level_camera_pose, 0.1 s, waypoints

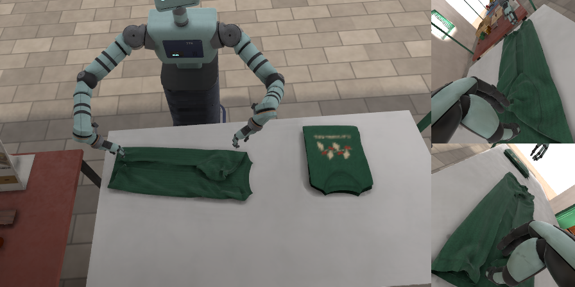R -511 1212 646, 0 100 0, 97 0 -23, 30, tips 13 18 105, 18 61 105, 3 61 105. L 73 1111 640, 0 100 -1, 88 0 47, 28, tips 13 -19 104, 18 -60 105, 3 -60 105. Base. Camera 1284, -3 87 50, 100 4 0
R372803411500600500597500477030t500500500i500500500m500500500 L518778410500600499588500547028t500500500i500500500m500500500 B500500500

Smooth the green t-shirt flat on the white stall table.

R372803411500600500597500476030i500501500 L518778410500600500588500547028
